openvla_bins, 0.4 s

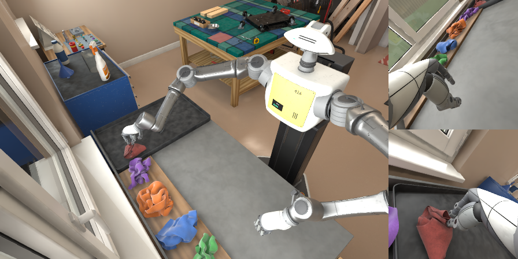R -381 80 1351, -7 67 74, -98 -19 8, 0, tips 17 40 136, 25 54 136, 5 52 135, -11 46 61. L 297 411 940, 7 69 72, 100 -6 -4, 23, tips 14 -23 134, 17 -79 136, 7 -47 80, -11 -44 72. Base. Camera 1061, -7 -69 -72

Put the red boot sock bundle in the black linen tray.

142 127 123 133 113 142 0 128 128 128 128 128 128 128 128 128 128 128 128 128 128 128 128 128 128 58 128 128 128 128 128 128 128 128 128 128 128 128 128 128 128
